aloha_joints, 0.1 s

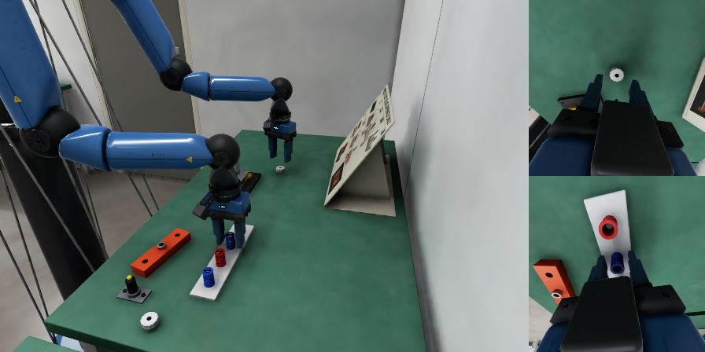R joints -9 -1 86 0 -85 -69, 421 -162 29, 0 0 -100, 98 -22 0, 40. L joints 4 16 70 0 -87 51, 528 250 61, 0 0 -100, 82 -57 0, 50. Torso joints 815. Base. Camera 556 -762 512, -7 88 -46, 100 7 -3
[0.077, 0.280, 1.230, 0.001, -1.513, 0.888, 0.53, -0.155, -0.016, 1.504, 0.003, -1.487, -1.198, 0.42, 0.815, 0.000, 0.000, 0.000]

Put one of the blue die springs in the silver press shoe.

[0.077, 0.279, 1.231, 0.001, -1.514, 0.888, 0.53, -0.155, -0.016, 1.505, 0.003, -1.487, -1.198, 0.00, 0.815, 0.000, 0.000, 0.000]
